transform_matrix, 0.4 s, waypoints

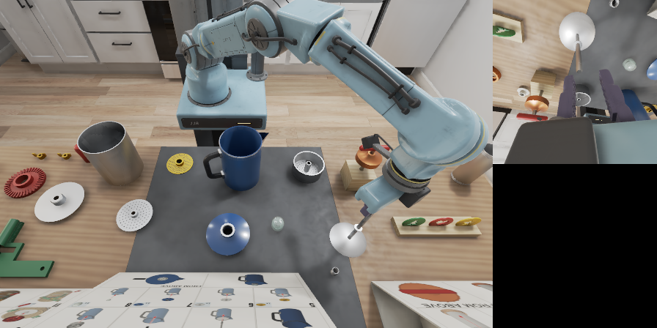R 606 406 184, 0 0 -100, 48 -88 0, 30. Camera 844 136 615, -61 1 -79, 0 100 1
matrix: 0.878 0.478 0.005 0.606 0.478 -0.878 0.000 0.406 0.004 0.003 -1.000 0.184; gripper: 0.030

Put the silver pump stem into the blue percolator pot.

matrix: 0.878 0.478 0.006 0.609 0.478 -0.878 0.002 0.406 0.006 0.002 -1.000 0.149
